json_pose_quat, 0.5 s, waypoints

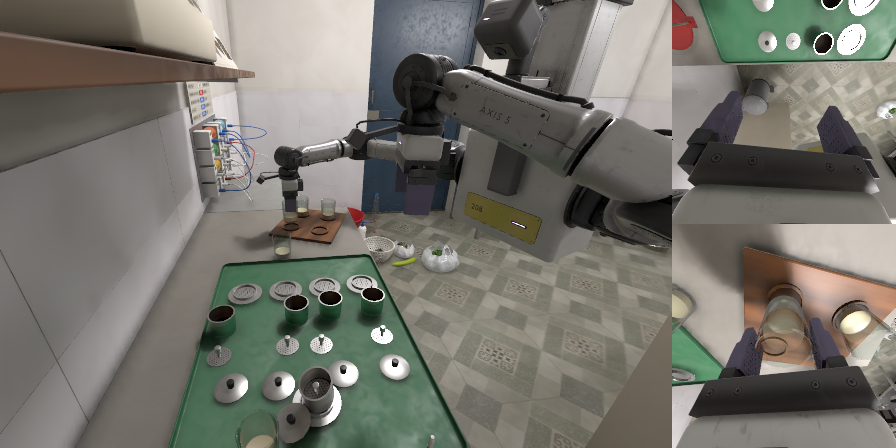R 460 -549 906, 0 0 -100, -33 -94 0, 59. L 475 71 1153, 0 0 -100, -52 -86 0, 94. Base. Camera 825 437 1329, -44 -79 -43, -88 48 2
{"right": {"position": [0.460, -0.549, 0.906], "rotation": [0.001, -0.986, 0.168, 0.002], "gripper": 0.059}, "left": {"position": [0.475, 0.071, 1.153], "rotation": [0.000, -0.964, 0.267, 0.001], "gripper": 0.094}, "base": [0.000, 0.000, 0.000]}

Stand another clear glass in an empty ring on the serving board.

{"right": {"position": [0.459, -0.550, 0.901], "gripper": 0.049}, "left": {"position": [0.475, 0.071, 1.152]}}
